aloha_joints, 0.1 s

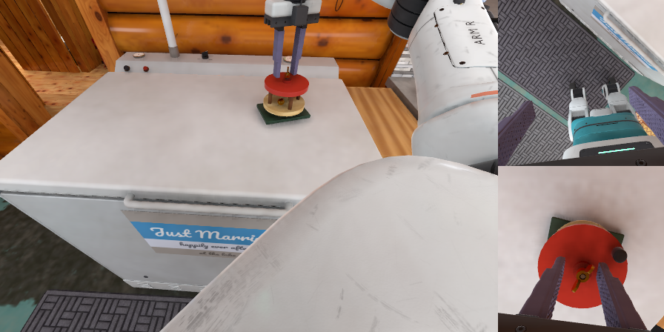R joints 123 57 -121 49 -75 99 13, 494 -570 136, -1 0 -100, -41 -91 0, 44. L joints 153 8 -110 58 -32 115 -128, 369 66 410, 0 0 -100, 0 -100 0, 128. Torso joints 401. Base. Head -45 47. Camera 128 -55 397, 48 -48 -73, -71 -71 0
[2.667, 0.145, -1.925, 1.018, -0.552, 2.015, -2.228, 1.00, 2.145, 0.999, -2.119, 0.858, -1.310, 1.734, 0.222, 0.34, 0.401, 0.000, 0.000, 0.000, -0.784, 0.819]

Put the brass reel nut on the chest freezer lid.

[2.663, 0.145, -1.926, 1.014, -0.554, 2.016, -2.233, 1.00, 2.168, 1.035, -2.122, 0.925, -1.325, 1.731, 0.252, 0.34, 0.401, 0.000, 0.000, 0.000, -0.782, 0.818]
